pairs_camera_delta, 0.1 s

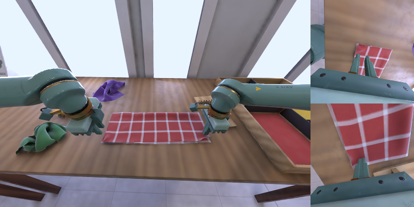R 225 125 464, 0 75 67, -1 -67 75, 0. L -212 97 399, 0 62 79, 0 -79 62, 16. Base. Head 0 42. Camera 427, 0 -74 -67

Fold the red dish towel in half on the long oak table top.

R: position x=+1 y=+11 z=-8 grip=+1 | L: position x=+0 y=+0 z=+0 | base forward=+0 left=+0 turn_left=+0.0 | head pan=+0.1 tilt=+0.0
